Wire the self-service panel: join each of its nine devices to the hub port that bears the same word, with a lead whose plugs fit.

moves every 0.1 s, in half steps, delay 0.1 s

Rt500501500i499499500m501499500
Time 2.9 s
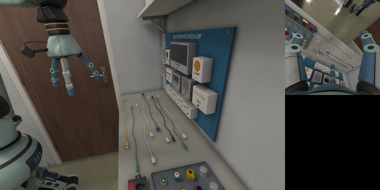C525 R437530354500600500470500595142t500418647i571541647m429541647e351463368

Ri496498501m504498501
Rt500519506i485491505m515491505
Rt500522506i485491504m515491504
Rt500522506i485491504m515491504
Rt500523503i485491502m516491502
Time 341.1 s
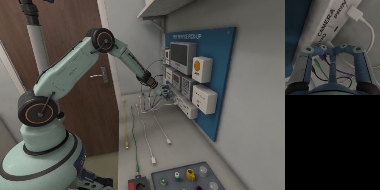C525 R536606460566574511428567480001t500495630i509507633m493506632e450500409

R510500502t500506496m515489488
R506502502m515490488
R502502502t500505496i486491489
R500502500m515490489
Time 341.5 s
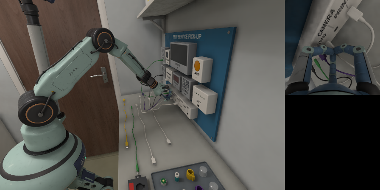C525 R535606460566574511428567481001t500495630i509506633m493505633e449500409

R498502500
R496500500
R496500500
hold
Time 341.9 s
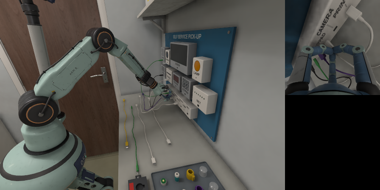C525 R535606460566574511428567481001t500493631i509504633m493504633e449499409

hold
R484486494502502500500t500507495i487494489m513493489
R470470486502504502500t500501498i493498494m506497494
R460452466506512504500t500495500i501503498m497502498
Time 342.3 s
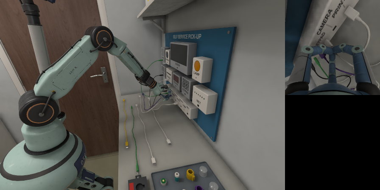C525 R532603459566574511428567482000t500493631i507503632m495503632e447496407

R457442448508522504500t500492502i506505501m493504501
R461458440508528508500m494504501
R465478446508528510500t500497501
R480492468504518506500
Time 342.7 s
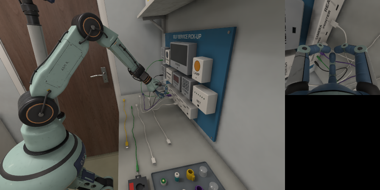C525 R523594447564577504423564501012t500485633i512507632m488507633e440485400

hold
R498502498500502502500
hold
hold
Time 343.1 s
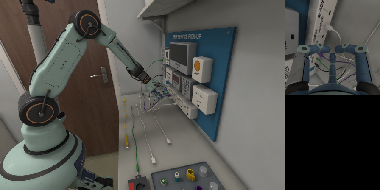C525 R522594445563578503422563503013t500485632i513508633m488507633e440484399

R494510476502514504500t500494500i505503500m495503500
R487522452504528510500t500493500i506503500m494503500
R487524438504534512500
R491522434504534510500
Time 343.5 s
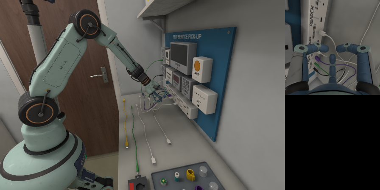C525 R520598436558581494421558518025t500479633i518510633m483510633e441484398

R493520436504532508500
R493518436502532508500
R493516436502534508500
R493516436504534508500
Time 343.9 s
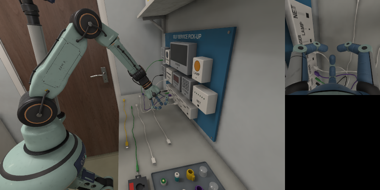C525 R519602422550585483425553539027t500479632i519511633m482510633e443484395

R491514438504534508500
R491512442504534508500
R491512446504534506500
R491512448502534506500
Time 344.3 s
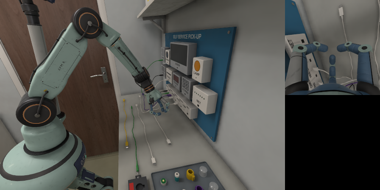C525 R517605408540588474435547560027t500479632i519511633m482510633e445484391

R491516450502534506500
R491520454504534506500
R494524456504534508500
R498528458504534508500
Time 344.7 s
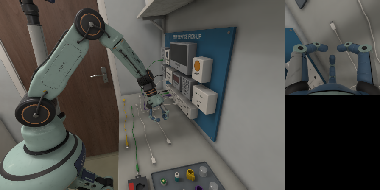C525 R515609397528591468451542576027t500479632i519511633m482510633e448487389

R500536462504534506500
R502542464502534506500
R508552466502534508500
R516556470504532506500
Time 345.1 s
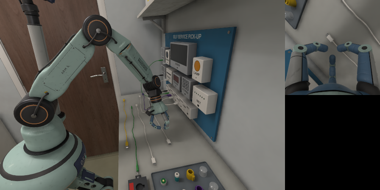C525 R516619389514592465470538588027t500479632i519511633m482510633e456494388

R518552476502526504500
R518542486502518502500
R512524494
R504508498500502500500
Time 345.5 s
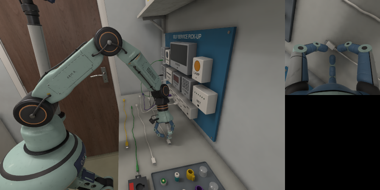C525 R519627386507593464482536592027t500479632i519511633m482510633e462501387

hold
hold
R502508502498502500500
R504516504498504498500
